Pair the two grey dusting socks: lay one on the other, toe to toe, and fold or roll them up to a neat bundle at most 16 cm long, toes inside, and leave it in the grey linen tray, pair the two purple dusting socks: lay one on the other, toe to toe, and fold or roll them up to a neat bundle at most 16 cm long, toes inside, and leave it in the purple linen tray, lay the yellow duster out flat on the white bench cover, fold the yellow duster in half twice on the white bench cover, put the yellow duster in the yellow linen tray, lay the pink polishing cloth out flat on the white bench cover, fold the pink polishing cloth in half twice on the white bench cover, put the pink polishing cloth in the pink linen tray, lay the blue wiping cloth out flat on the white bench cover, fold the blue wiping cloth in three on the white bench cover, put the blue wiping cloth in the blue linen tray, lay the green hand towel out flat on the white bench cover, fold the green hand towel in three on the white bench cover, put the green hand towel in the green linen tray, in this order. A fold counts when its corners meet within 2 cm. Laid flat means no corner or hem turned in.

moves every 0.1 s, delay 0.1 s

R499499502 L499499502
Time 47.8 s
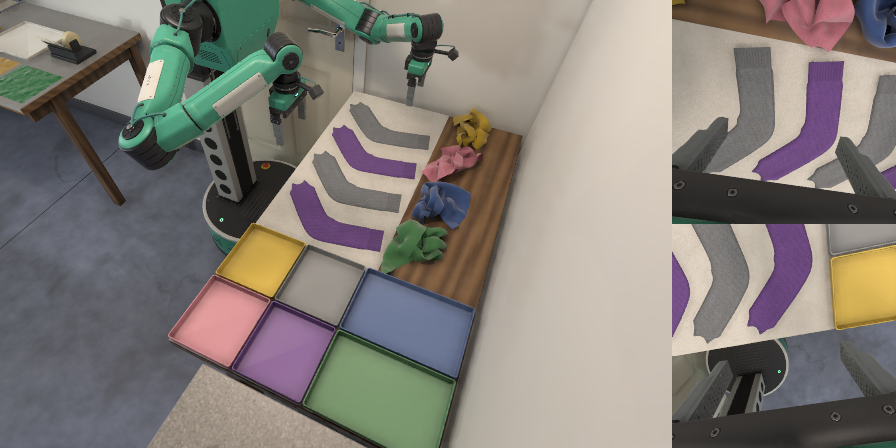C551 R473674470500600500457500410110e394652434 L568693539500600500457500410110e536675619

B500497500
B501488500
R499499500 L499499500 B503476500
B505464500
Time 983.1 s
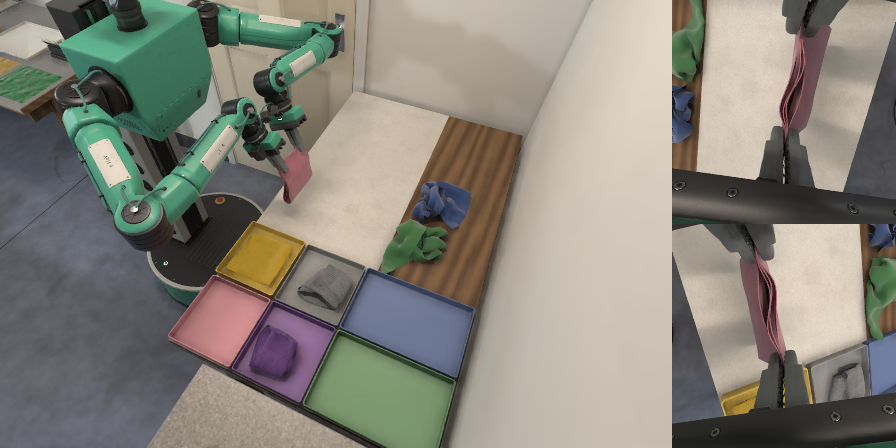C551 R465709467546588492580455462003e398671389 L476710490535588469419545538003e494673591

hold
hold
hold
hold
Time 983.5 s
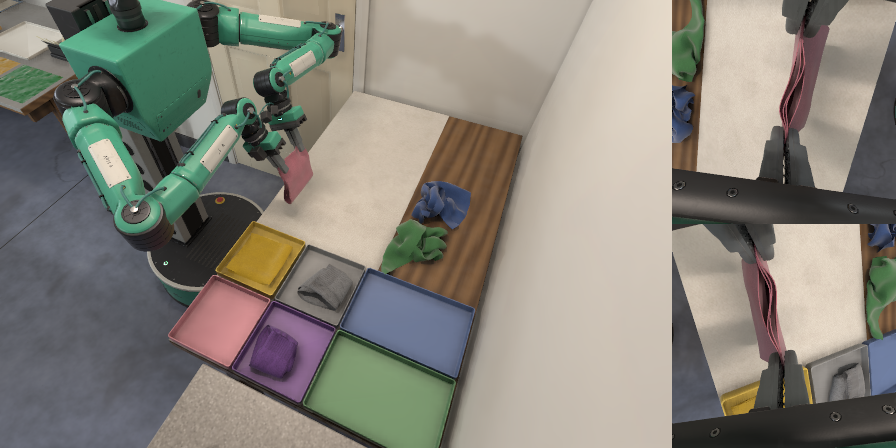C551 R465709467546588492580455462003e398671389 L476710490535588469419545538003e494673591

hold
hold
hold
hold
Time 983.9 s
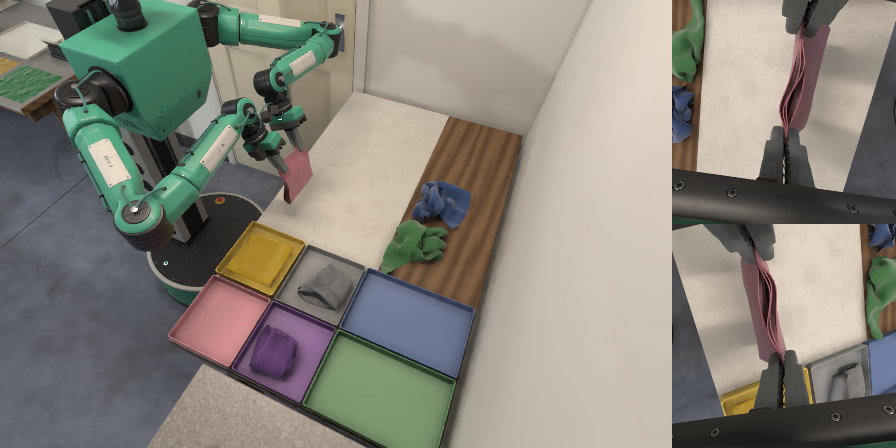C551 R465709467546588492580455462003e398671389 L476710490535588469419545538003e494673591

hold
B500497500
B500490500
L499499500 B500481500
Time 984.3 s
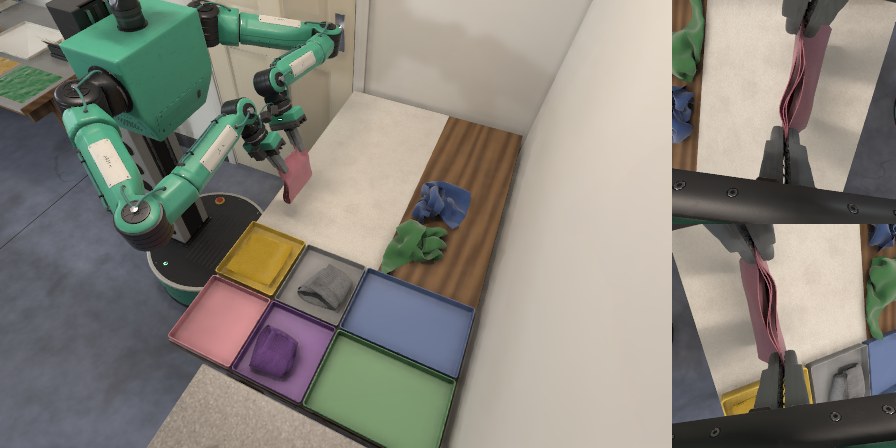C551 R465709466546588492581455462003e397671388 L475710490535588469419545538003e493673590

B500472500
B500463500
B500455500
B500448500
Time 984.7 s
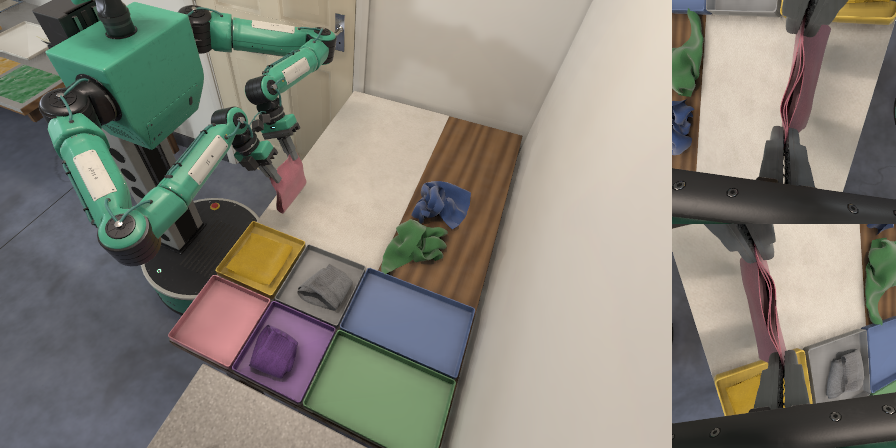C551 R460709455546588492581455462003e393671379 L470710479535588469419545538003e489673581

B500442501
B500436501
B500432500
B500430500
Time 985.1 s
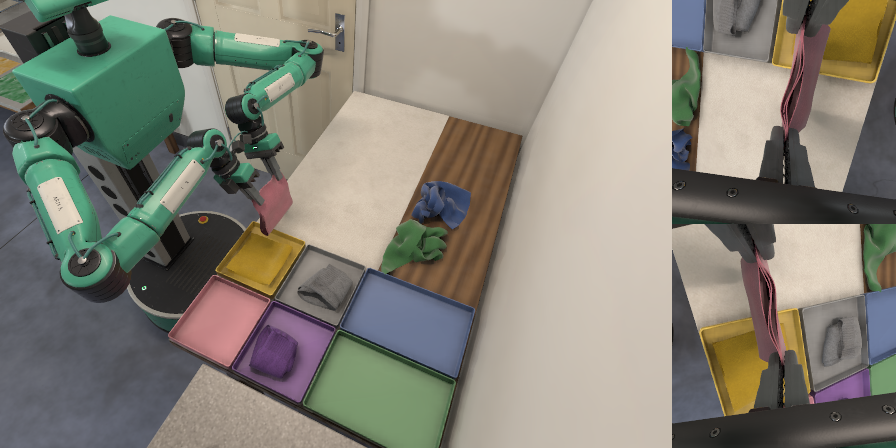C551 R449709433546588492581455462003e383671358 L460710456535588469419545538003e479673560

B500427500
B500427501
B500428500
B500429500
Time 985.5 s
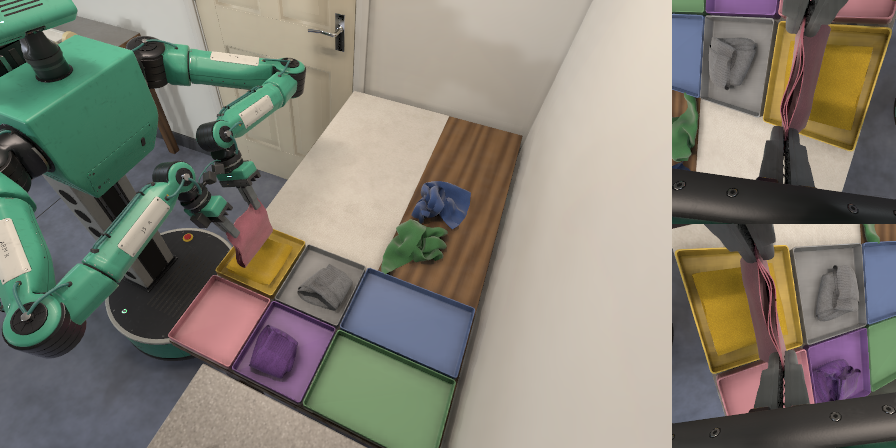C551 R436709405546588492581455462003e371671331 L447710429535588469419545538003e466673533

R499499501 B500432500
B500437501
B500442501
B500448500
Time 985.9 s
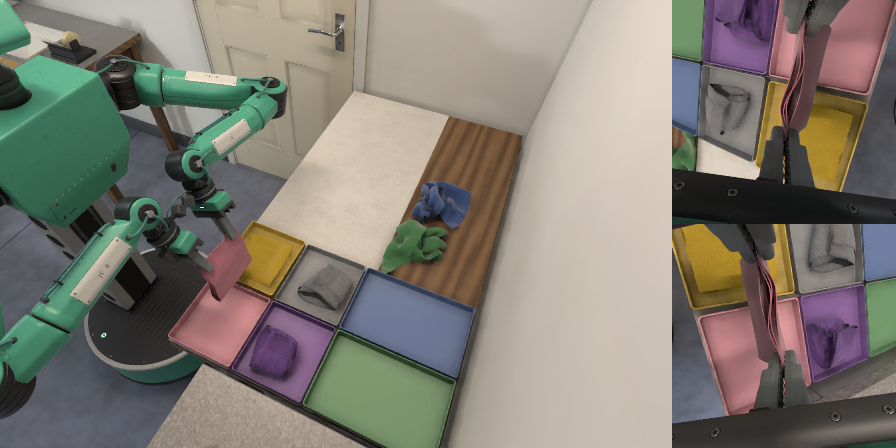C551 R424709380546588492581455462003e359671306 L435710404536588469419545538003e454673508

B500455500
B500464500
B500473500
B500482500
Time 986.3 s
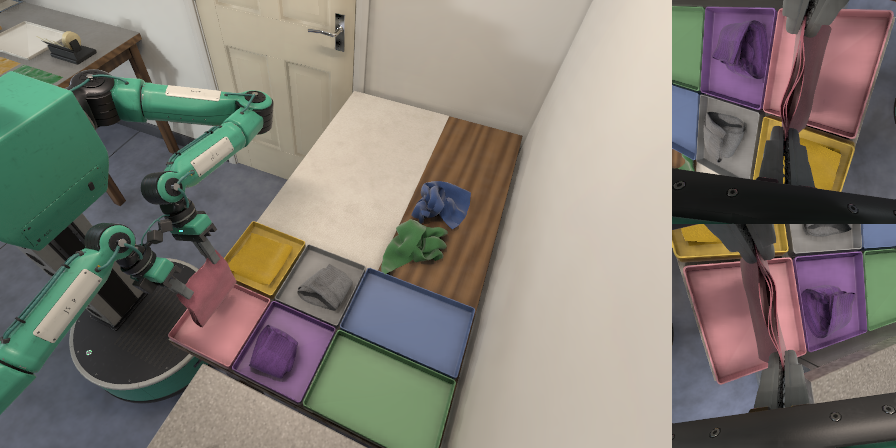C551 R417709364546588492581455462003e351671288 L427710388536588470419545538003e446673490

B500491500
hold
hold
hold
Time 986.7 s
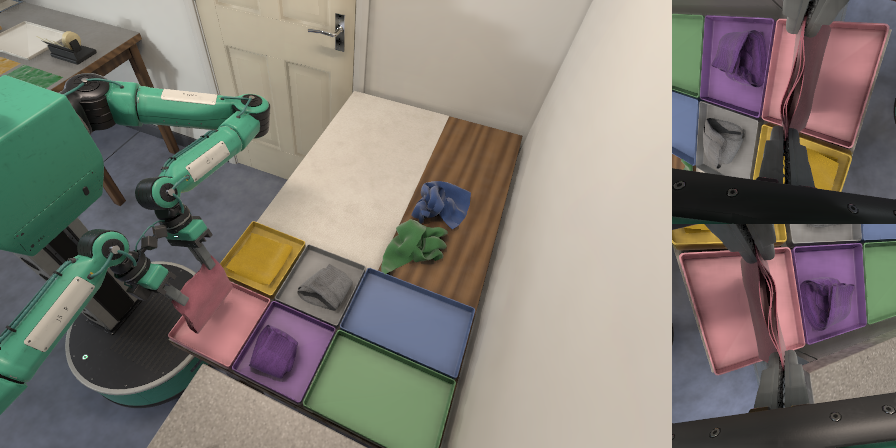C551 R415709362546588492581455462003e349671284 L426710385535588469419545537003e443673486

hold
hold
hold
R504500499501500501500 L504500498501500501500
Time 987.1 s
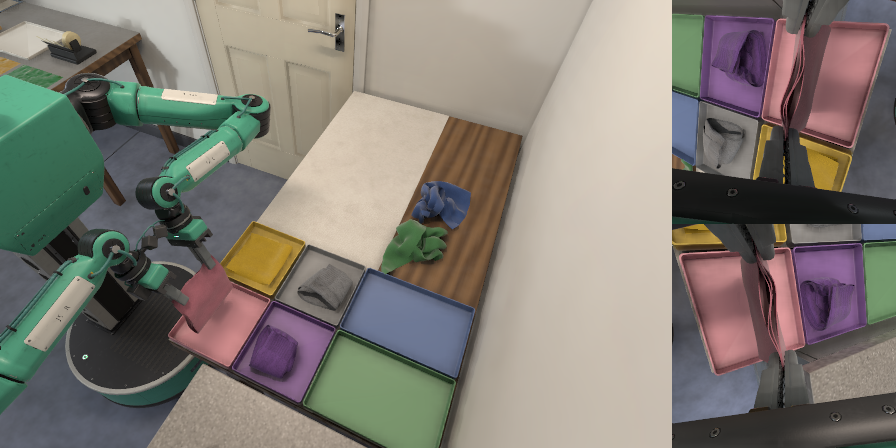C551 R415709361546588492581455462003e348671284 L426710385535588469419545537003e443673486

R509501496501500503500 L509500495501500503500
R513503493502500504500 L513501493502500504500
R515503492502500505500 L515501492502500505500
R517505491502500505500 L517502491502500505500
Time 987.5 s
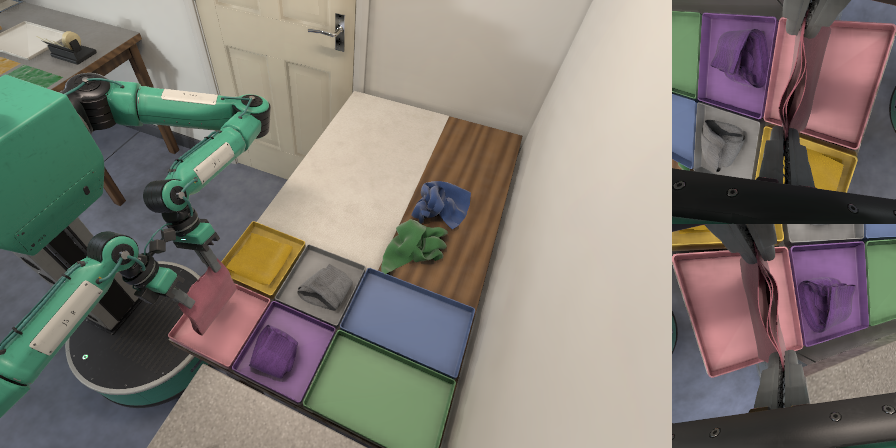C551 R420710359542591494583459461003e349671284 L430710383531591471417541539003e444673485

R520506491503500505500 L520504490503500505500
R523508489503500506500 L523507489503501505500
R524510488503500506500 L524510488503501506500
R521514490503500507500 L522515489503500507500
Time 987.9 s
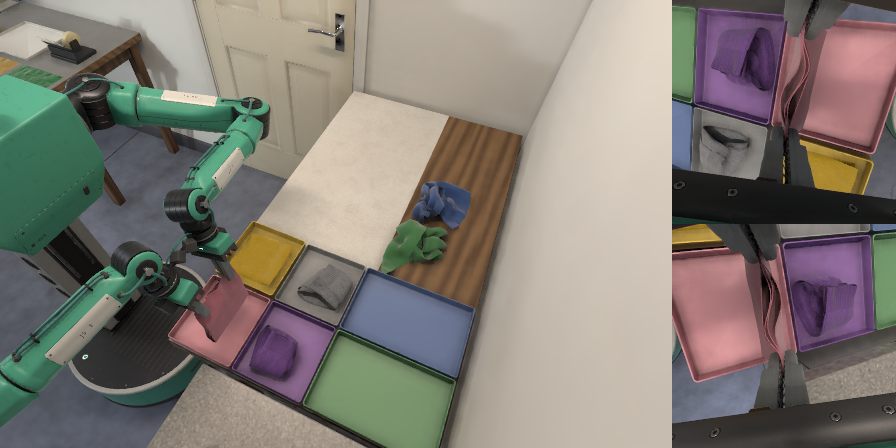C551 R429713355534594498586468460003e350672285 L439713378524594475415533541003e444673483

R515518493503500506500 L516519493503500506500
R502522499501500501500 L503522499500500501500
R490524505498500496500 L491524505498500496500
R481524509496500492500 L482524509497500493500
